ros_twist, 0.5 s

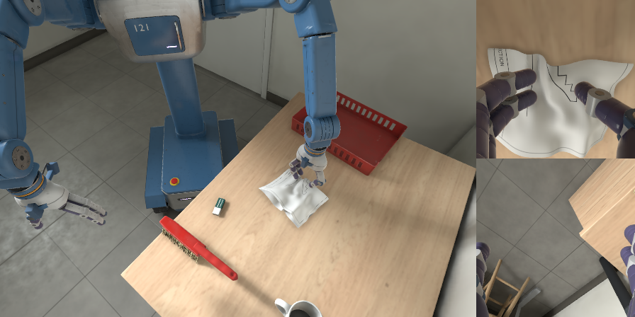R 670 -225 198, 2 0 -100, 0 100 0, 126, tips 0 -75 146, 12 74 147, -12 74 147. L 551 416 63, 1 0 -100, 82 57 1, 36, tips 0 27 145, 12 -26 146, -12 -26 146. Camera 997 153 799, -60 6 -80, 13 99 -2

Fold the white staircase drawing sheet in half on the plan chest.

right_twist: {linear: {x: 0.000, y: 0.000, z: 0.000}, angular: {x: 0.00, y: 0.00, z: 0.00}}
right_gripper: {position: 0.126}
right_thumb: {thumb_x: 0.000, thumb_y: 0.000, thumb_z: 0.000}
right_index: {index_x: 0.000, index_y: 0.000, index_z: 0.000}
right_middle: {middle_x: 0.000, middle_y: 0.000, middle_z: 0.000}
left_twist: {linear: {x: -0.004, y: 0.002, z: -0.004}, angular: {x: 0.00, y: 0.00, z: 0.00}}
left_gripper: {position: 0.038}
left_thumb: {thumb_x: 0.000, thumb_y: 0.000, thumb_z: 0.000}
left_index: {index_x: 0.000, index_y: 0.000, index_z: 0.000}
left_middle: {middle_x: 0.000, middle_y: 0.000, middle_z: 0.000}
